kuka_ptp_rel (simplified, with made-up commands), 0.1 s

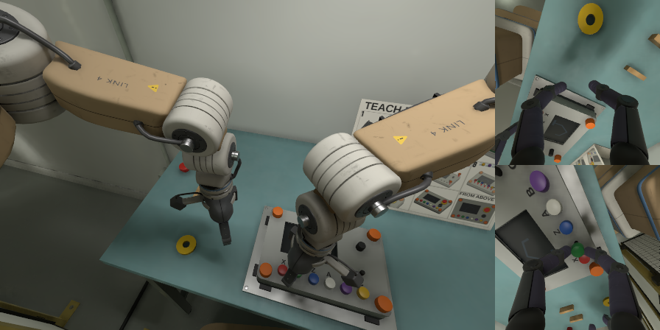R joints 103 4 -108 122 -69 1 68, 262 -92 80, 0 0 -100, -74 67 0, 18, tips 0 -17 146, 0 17 147. L joints 106 3 -109 102 -69 11 28, 337 77 106, 0 0 -100, 94 33 0, 34, tips 0 26 146, 0 -25 147. Torso joints 532. Base. Camera 100 5 563, 69 5 -72, 7 -100 0

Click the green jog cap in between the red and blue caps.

R: PTP_REL {A1 -0.02, A2 0.08, A3 -0.03, A4 0.06, A5 0.00, A6 -0.04, A7 -0.03}
R: GRIP(3.7)
L: GRIP(34.6)
